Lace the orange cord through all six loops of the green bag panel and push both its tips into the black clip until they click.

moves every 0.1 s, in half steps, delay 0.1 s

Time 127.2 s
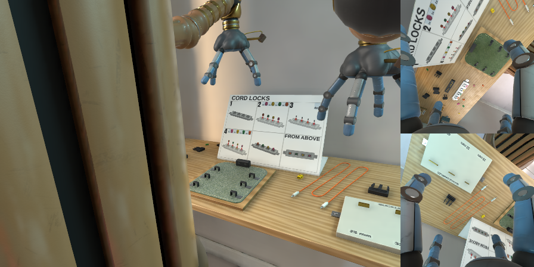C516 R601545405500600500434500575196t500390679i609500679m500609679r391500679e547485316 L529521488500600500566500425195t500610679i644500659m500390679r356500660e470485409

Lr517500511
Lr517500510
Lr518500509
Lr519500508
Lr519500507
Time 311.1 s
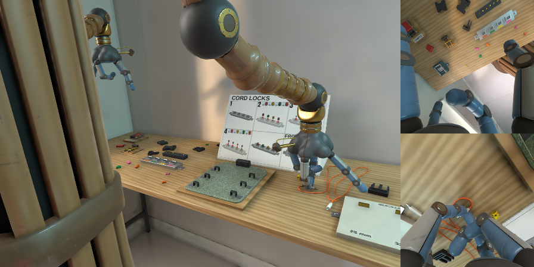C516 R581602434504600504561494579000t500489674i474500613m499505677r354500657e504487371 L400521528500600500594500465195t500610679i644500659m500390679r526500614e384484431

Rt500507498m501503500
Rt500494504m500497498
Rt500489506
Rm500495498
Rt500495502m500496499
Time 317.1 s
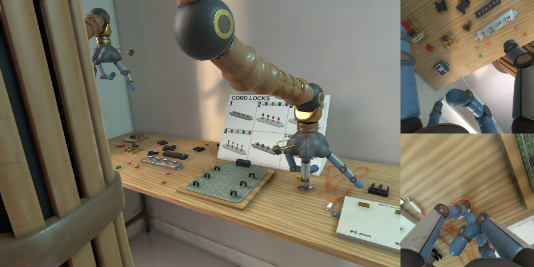C516 R577602433503600505541494591000t500488677i474500613m500508677r354500657e502487369 L400521528500600500594500465195t500610679i644500659m500390679r526500614e384484431

R490500494500484500500
R490498492500484500500t500501499
R490498492502484501500t500502498
R488498491502484501500t500500499m500500499
R490498492500484500500t500501500
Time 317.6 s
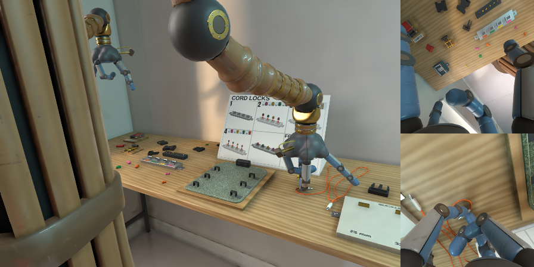C516 R574602432502600506525494597000t500489676i474500613m500508677r354500657e500488368 L400521528500600500594500465195t500610679i644500659m500390679r526500614e384484431

R490500492500482500500
R490500492500482500500t500500501
R491500490500484500500t500499500m500500501
R491498490500484500500t500501498m500499501
R490498492500484500500t500501498m501498501
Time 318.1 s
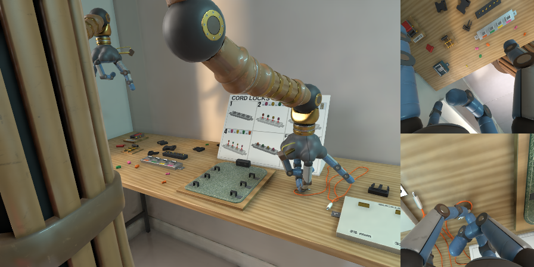C516 R572602430501600506509494599000t500488677i474500613m500508677r354500657e498488366 L400521528500600500594500465195t500610679i644500659m500390679r526500614e384484431

R490500494500484500500t500499500
R490500492500484500500t500499502m501498500
R492498493500488500500m501499499
R493500495500492500500t500502500m501499498
R496500499500494500500t500504497m500503499
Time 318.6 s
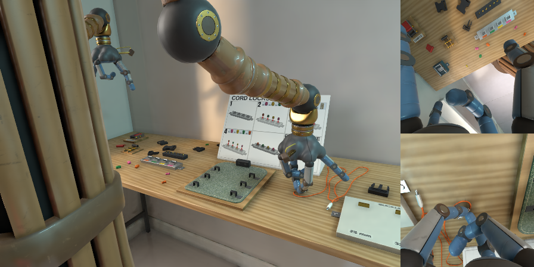C516 R570602428500600506495494600000t500488677i474500613m501507678r354500657e496488364 L400521528500600500594500465195t500610679i644500659m500390679r526500614e384484431

Rt500505495m500505500
Rt500503496m499504500
Rm499500500
Rt500497503m499497500
R499498497t500495504m500497500
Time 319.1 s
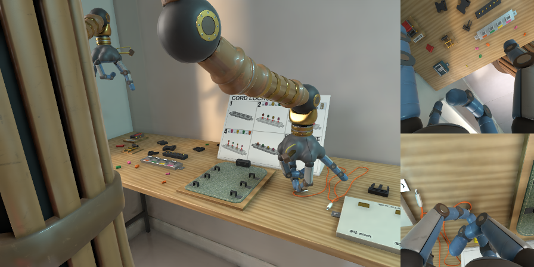C516 R569602428500600506493494600000t500493672i474500613m500511677r354500657e496488364 L400521529500600500594500465195t500610679i644500659m500390679r526500614e384484431

Rt500496504
Rt500497503
Rm500498500
Rt500501500
Rt500501499m500499500
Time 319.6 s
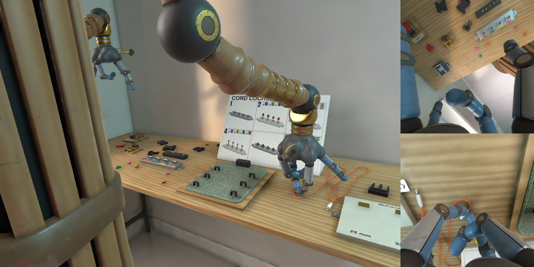C516 R569602428500600506493494600001t500487678i474500613m500508678r354500657e496488364 L400521528500600500594500465195t500610679i644500659m500390679r526500614e384484431

Rt500502498
Rt500504496m500500499
Rt500503496m501501499
Rt500503496
Rt500501499
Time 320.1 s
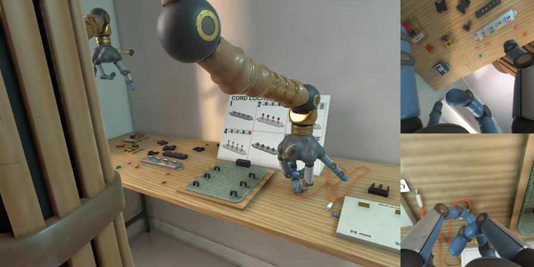C516 R569602428500600506493494600000t500490674i474500613m500508677r354500657e496488364 L400521528500600500594500465195t500610679i644500659m500390679r526500614e384484431

Rt500498502
Rt500497504m499499500
Rt500497504
hold
Rt500499501
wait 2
R498498499500498500500
R498498499500494500500
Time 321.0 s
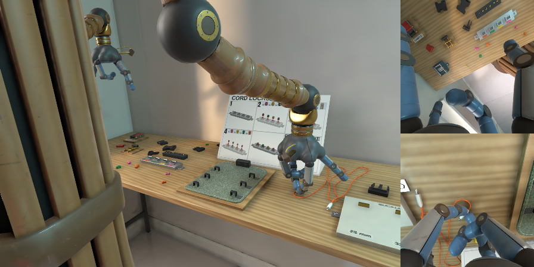C516 R569602428500600506493494600001t500487678i474500613m500507677r354500657e496488364 L400521528500600500594500465195t500610679i644500659m500390679r526500614e384484431

R498500499500490500500
R498500499500488500500
R498498499500488500500t500501499
R496498499500488500500t500502498
R496500499500486500500t500501499
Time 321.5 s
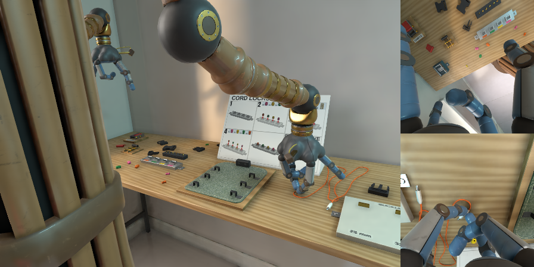C516 R569602428499600506484494599001t500487678i474500613m500507677r354500657e496488364 L400521528500600500594500465195t500610679i644500659m500390679r526500614e384484431

R496500499500486500500
R497500501500488500500m501500501
R496500500500488500500t500502499
R496498499500488500500t500504496
R496498499500488500500t500505495
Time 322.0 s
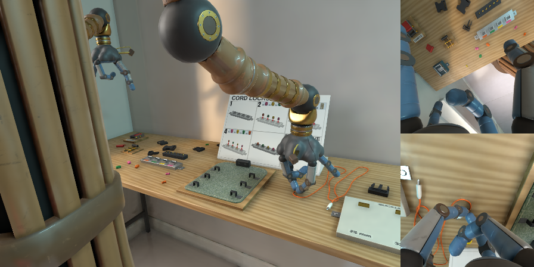C516 R568602428498600505472495596000t500488676i474500613m500508678r354500657e496488365 L400520528500600500594500465195t500610679i644500659m500390679r526500614e384484431

R496500499500486500500t500505495m500499498
R498500499500488500500t500501500m500499499
R498498499500490500500t500497503
Rt500495505
R498498499501498498500t500495504
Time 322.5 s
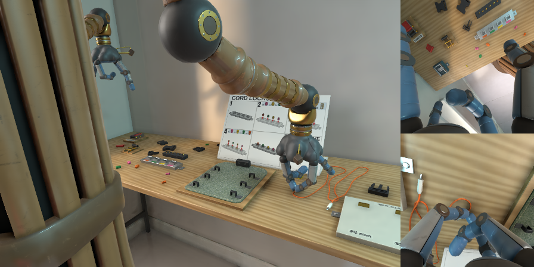C516 R568602428498600505461495592000t500492674i474500613m500509678r354500657e496488365 L400521528500600500594500465195t500610679i644500659m500390679r526500614e384484431

hold
Rt500501500
Rt500501500
Rt500501500
Rt500501499
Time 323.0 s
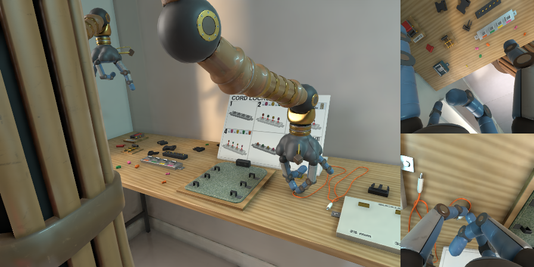C516 R568602428498600505460495591000t500488677i474500613m500508677r354500657e496488364 L400521528500600500594500465195t500610679i644500659m500390679r526500614e384484431

Rt500503496
Rt500502497
Rt500502496m499500500
Rt500500499
Rt500499502
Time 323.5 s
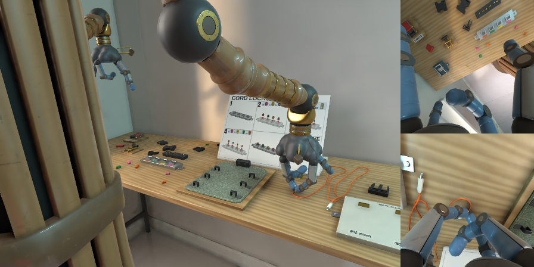C516 R568602429498600505460495592000t500490673i474500613m500508677r354500657e496488364 L400521528500600500594500465195t500610679i644500659m500390679r526500614e384484431

Rt500498504
Rt500498503
R499490497
R499482497t500501499m501500500
R501476498500506500500t500501500
R501472498499512502500t500500501
R499472497497522501500t500499501
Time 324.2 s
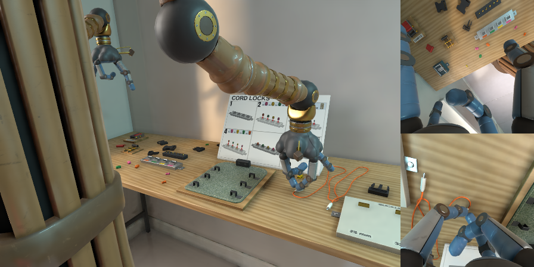C516 R568599428499600505462495592000t500488676i474500613m500508677r354500657e494488363 L400521528500600500594500465195t500610679i644500659m500390679r526500614e384484431

R499476497497532501500
R498478499498536499500
R498476499496534499500
R499476497496534500500
R501476498497536501500
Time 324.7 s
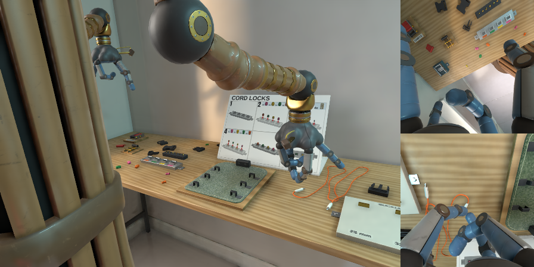C516 R568592428500600503489497599001t500488677i474500613m500508677r354500657e492488362 L400521528500600500594500465195t500610679i644500659m500390679r526500614e384484431

R499478497497536501500
R499478497498532499500
R499482497498526499500
R499488497498518499500
R499494497
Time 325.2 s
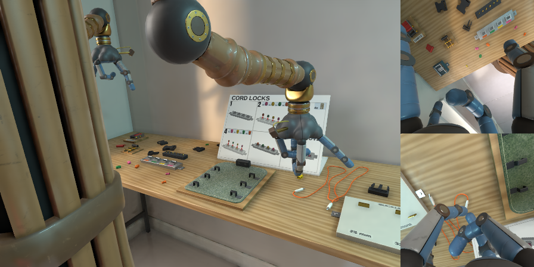C516 R568586428501600501521499598001t500488677i474500613m500508677r354500657e491488361 L400521528500600500594500465195t500610679i644500659m500390679r526500614e384484431

R498498499499502502500
hold
hold
R499498497500506500500t500505493i518500537m500498488
R501498498500516500500t500501486i586500573m500506490
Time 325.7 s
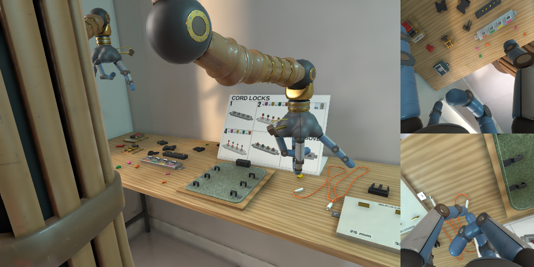C516 R568585428500600500525500597001t500488677i474500613m500508677r354500657e491488362 L400521528500600500594500465195t500610679i644500659m500390679r526500614e384484431

R501498498500526500500t500493489i663500542m500513492
R500496500500532500500t500490492m500512493
R500496500501534498500i597500479m499505494
R501498498501536498500
R499498497500536500500i514500489
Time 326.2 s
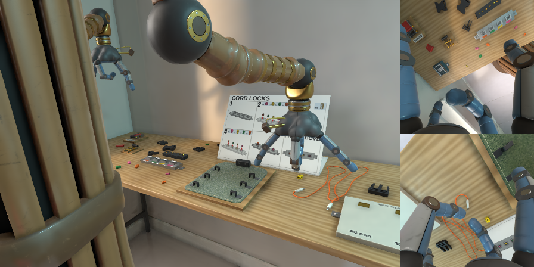C516 R568585428500600500548500588017t500482664i631500669m500518663r354500657e491488362 L400521528500600500594500465195t500610679i644500659m500390679r526500614e384484431

R501496498500534500500i509500493
R501496498502534501500
R501498498502534501500
R501498498500534500500
R500496500500536500500
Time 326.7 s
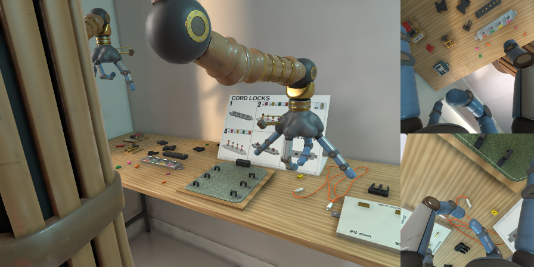C516 R568585428500600500575500566020t500480663i646500657m500519663r354500657e491488362 L400521528500600500594500465195t500610679i644500659m500390679r526500614e384484431

R500496500500536500500
R501498498500534500500
R501498498500534500500
R501498498500534500500
R500496500500534500500
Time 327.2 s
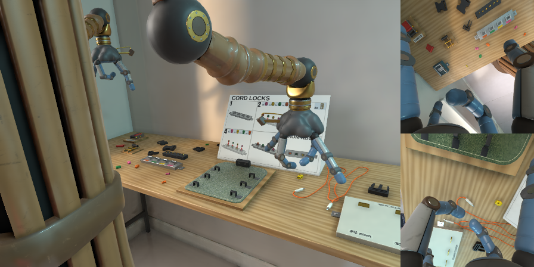C516 R569584428500600500592500540020t500480663i646500658m500519663r354500657e492488362 L400521528500600500594500465195t500610679i644500659m500390679r526500614e384484431

R500496500500534500500
R501498498500536500500
R501498498500536500500
R500502500500534500500
R500506500500534500500
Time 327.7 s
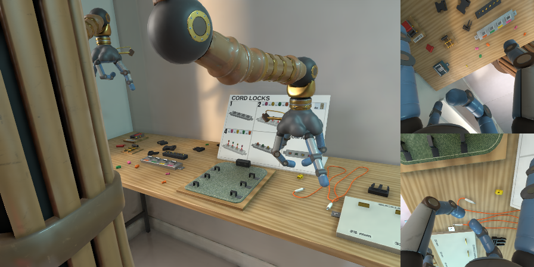C516 R569584428500600500600500503020t500480663i646500658m500519663r354500657e492488362 L400521528500600500594500465195t500610679i644500659m500390679r526500614e384484431

R501506498500534500500
R501506498501534498500
R498508499503534499500
R499508497502534501500
R501506498500536500500
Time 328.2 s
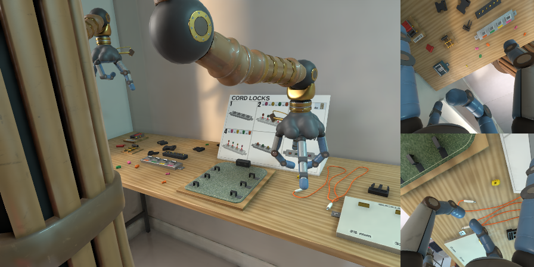C516 R569586428500600500595500470020t500480663i646500658m500519663r354500657e492488363 L400521528500600500594500465195t500610679i644500659m500390679r526500614e384484431

R501506498500536500500
R501508498500534500500
R500508500500534500500
R500510500500534500500
R499512497500534500500
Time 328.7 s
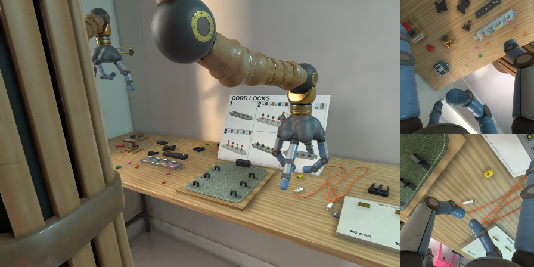C516 R570588428500600500579500439020t500480663i646500658m500519663r354500657e493488363 L400521528500600500594500465195t500610679i644500659m500390679r526500614e384484431

R499516497500534500500
R498522499501536498500
R498524499501536498500
R499522497500532500500
R501518498502526501500
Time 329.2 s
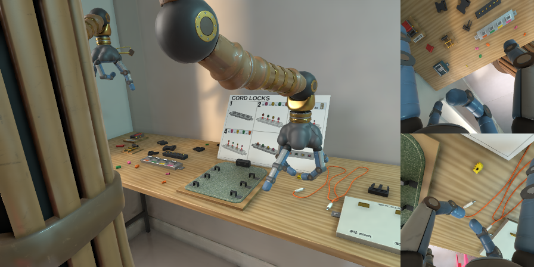C516 R569594428500600500554500416020t500480663i646500658m500519663r354500657e495488364 L400521528500600500594500465195t500610679i644500659m500390679r526500614e384484431

R500512500502520501500
R498506499500510500500
hold
hold
hold
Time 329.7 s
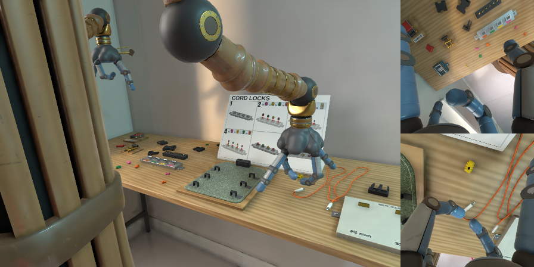C516 R570597428499600500540500408020t500480663i646500658m500519663r354500657e496488365 L400521528500600500594500465195t500610679i644500659m500390679r526500614e384484431

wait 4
R499504497m500499500
R499508497t500501500
R498514499
R496518500
R497520501
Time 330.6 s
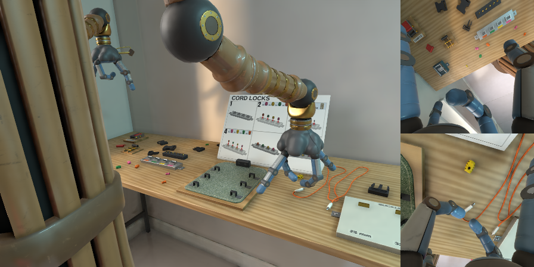C516 R570599428499600500540500409018t500481663i646500658m500519663r354500657e497488366 L400520528500600500594500465195t500610679i644500659m500390679r526500614e384484431

R499518502
R500514500
R498510499
hold
hold
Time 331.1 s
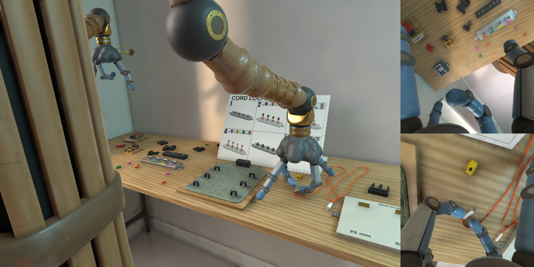C516 R569604429499600500540500409018t500481663i646500658m500519663r354500657e499488367 L400521529500600500594500465195t500610679i644500659m500390679r526500614e384484431

hold
R499502497
R499504497
R499504497
R500504500
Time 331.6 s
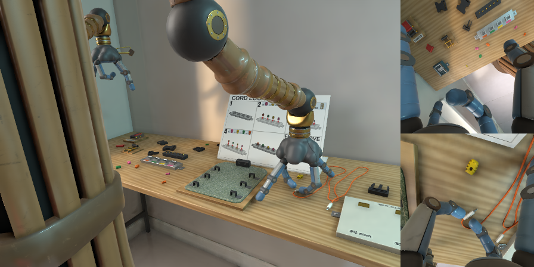C516 R569605429499600500540500409018t500481663i646500658m500519663r354500657e499488367 L400521528500600500594500465195t500610679i644500659m500390679r526500614e384484431

R500504500
hold
R499502497
hold
hold
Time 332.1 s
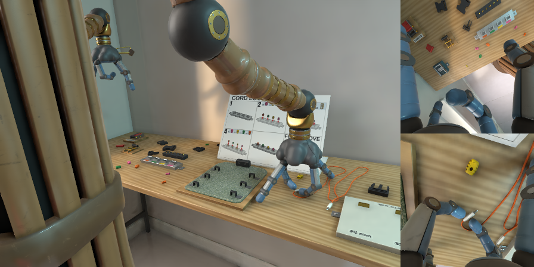C516 R569606429499600500540500409018t500481663i646500658m500518663r354500657e500488368 L400521528500600500594500465195t500610679i644500659m500390679r526500614e384484431

R498500499
R498502499
hold
Rm500501500
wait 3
Rt500504501m500496501
hold
Rt500504500m500496500
Rt500505500m500495500
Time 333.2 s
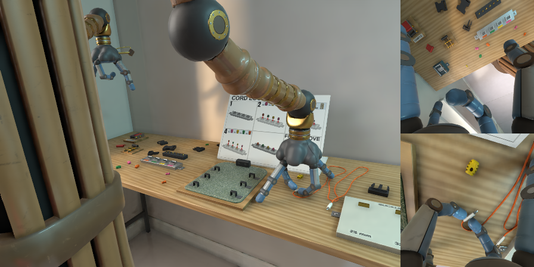C516 R569606429500600500540500409011t500485663i646500658m500515663r354500657e500488368 L400521528500600500594500465195t500610679i644500659m500390679r526500614e384484431

Rt500505500m500495500
hold
Rt500499500m499500500
Rt500501498i498500501m500497497r503500502
Rt500502497i494500505m500496496r507500506
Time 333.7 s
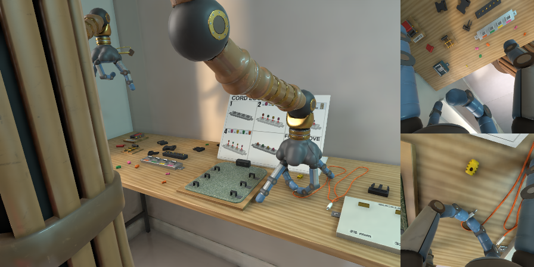C516 R569606429500600500540500409003t500489663i646500658m500512663r354500658e500488368 L400521528500600500594500465195t500610679i644500659m500390679r526500614e384484431

Rt500503498i493500506m500496497r508500506
Ri492500506r508500506
R499500497500500500500i492500506r508500506
Ri492500506r508500506
Ri492500506
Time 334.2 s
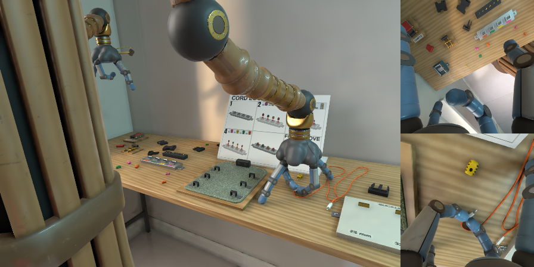C516 R569606429500600500540500409001t500490661i641500662m500511661r362500664e499488368 L400520528500600500594500465195t500610679i644500659m500390679r526500614e384484431

Rr508500506
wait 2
R499498497
hold
R499496497i492500506r508500505
R499492497
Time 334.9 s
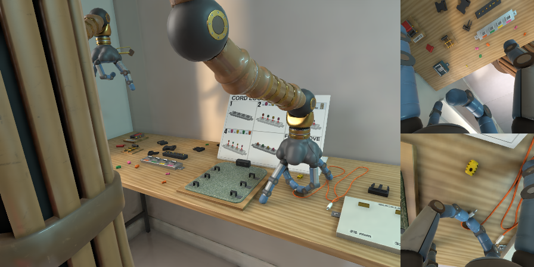C516 R569605429500600500540500409001t500490661i638500664m500511661r366500667e499488368 L400521528500600500594500465195t500610679i644500659m500390679r526500614e384484431

R499488497i492500505r507500504
R499484497i492500505r506500504
R498482499i492500505r506500503
R498480499i492500504
R498482499
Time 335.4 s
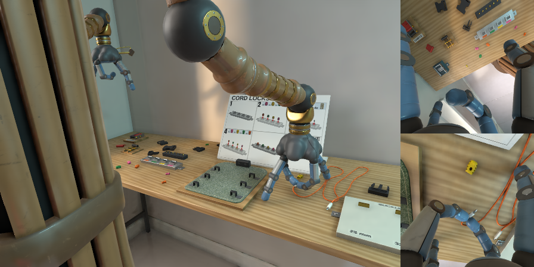C516 R569602429500600500540500409001t500490661i626500672m500511661r377500674e498488366 L400520528500600500594500465195t500610679i644500659m500390679r526500614e384484431

R501484498i496500502r502500501
R501490498
hold
hold
hold
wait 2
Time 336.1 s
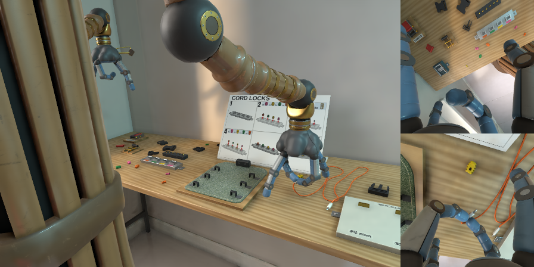C516 R569599429500600500540500409001t500490661i621500675m500511661r379500675e497488366 L400521528500600500594500465195t500610679i644500659m500390679r526500614e384484431

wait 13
R491496494
R485494490500498500500e493500484
R478492485500496500500
R473488483500492500500
R468486477500492500500
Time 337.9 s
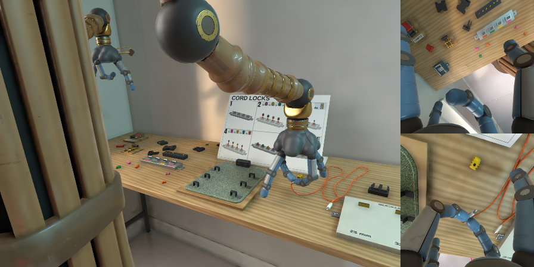C516 R566598427500600500542500409001t500490661i621500675m500511661r379500675e495488363 L400521529500600500594500465195t500610679i644500659m500390679r526500614e384484431

R470488477500494500500
R473488481500494500500
R473488481500494500500
R471488480500494500500
R471488480500494500500
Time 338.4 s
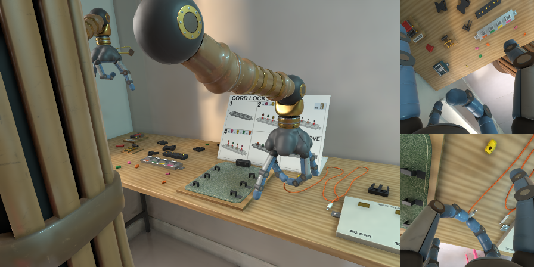C516 R558595421500600500548500412001t500490661i621500675m500511661r379500675e488488355 L400521528500600500594500465195t500610679i644500659m500390679r526500614e384484431

R471488480500494500500
R473490483500494500500
R469494485499492502500
R468498487499490502500
R468500487500490500500
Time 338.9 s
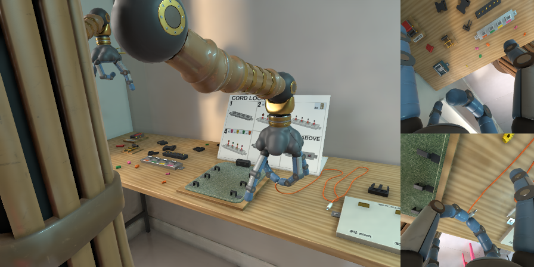C516 R550592417500600500554500416001t500490661i621500675m500511661r379500675e482487347 L400520528500600500594500465195t500610679i644500659m500390679r526500614e384484431

R468500487500490500500
R467498487500490500500
R467498487502490501500
R467498487502492501500
R466498488500492500500
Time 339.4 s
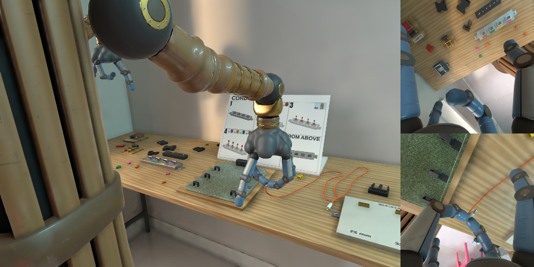C516 R541592414500600500562500421001t500490661i621500675m500511661r379500675e478485341 L400521528500600500594500465195t500610679i644500659m500390679r526500614e384484431

R466498488500490500500
R466498488500490500500
R466500488499490502500
R468498489500490500500
R468500489500490500500
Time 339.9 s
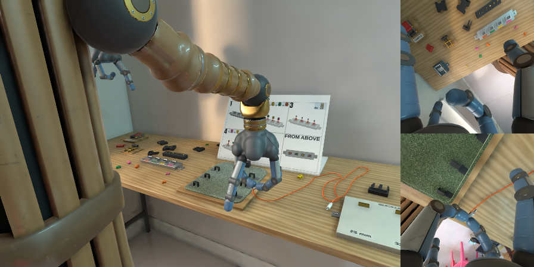C516 R532592411500600500569500427001t500490661i621500675m500511661r379500675e474484334 L400521528500600500594500465195t500610679i644500659m500390679r526500614e384484431

R466500493502490501500
R468500498503490499500
R468502500503492497500
R466504504503492497500
R464504503503492499500
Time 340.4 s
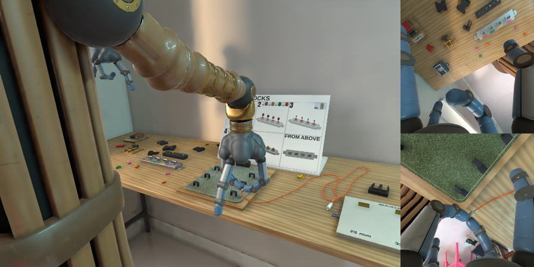C516 R523592411501600502575500434001t500490661i621500675m500511661r379500675e471481329 L400521528500600500594500465195t500610679i644500659m500390679r526500614e384484431

R464502503503492499500
R466502504503492497500
R464504503503490497500
R465502501504492500500
R473500502504494500500
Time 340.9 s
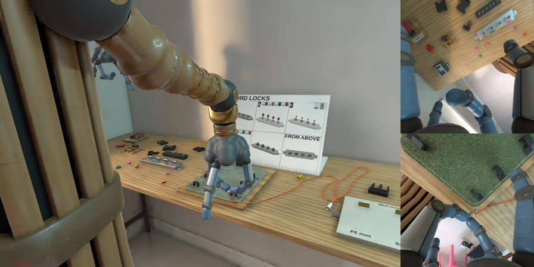C516 R513593412503600504580500440001t500490661i621500675m500511661r379500675e468480325 L400521529500600500594500465195t500610679i644500659m500390679r526500614e384484431

R482500501503496499500
R491502501
hold
hold
hold
R499498497
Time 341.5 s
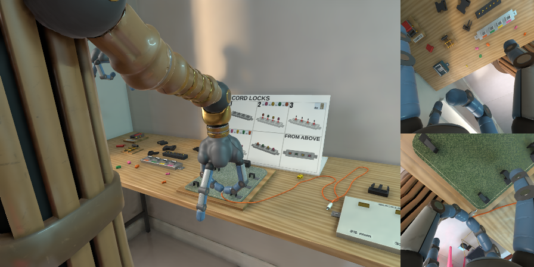C516 R510594413503600506582501442001t500490661i621500675m500511661r379500675e468479323 L400521529500600500594500465195t500610679i644500659m500390679r526500614e384484431

hold
R501502498501498498500
R504504501503498497500
R505506504503500497500
R504508506505500498500
R504510506506500496500
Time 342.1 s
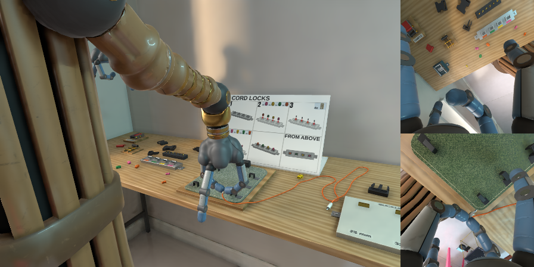C516 R511594413505600507582500443001t500490661i621500675m500511661r379500675e468479323 L400521528500600500594500465195t500610679i644500659m500390679r526500614e384484431

R504510506506500496500
R503510503
R504510501
R502512501
R502514501
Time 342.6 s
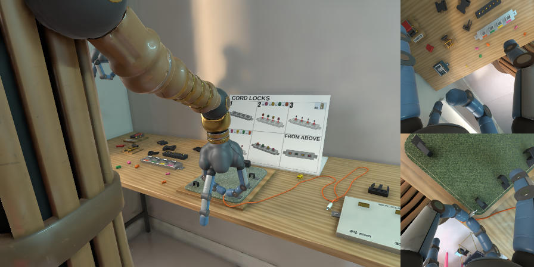C516 R512597415507599511582500443001t500490661i621500675m500511661r379500675e468479324 L400521528500600500594500465195t500610679i644500659m500390679r526500614e384484431

R502514501
R500512500
R500508500499500502500
R501506498
R501504498
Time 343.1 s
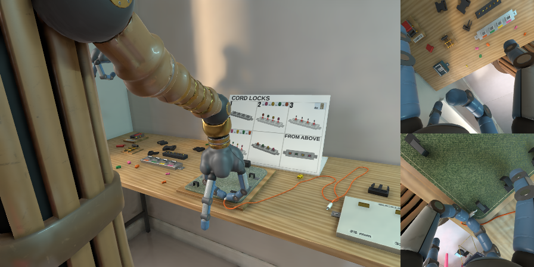C516 R512601416507599511582501443001t500490661i621500675m500511661r379500675e469480326 L400521529500600500594500465195t500610679i644500659m500390679r526500614e384484431

hold
hold
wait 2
R499500497498500499500
hold
hold
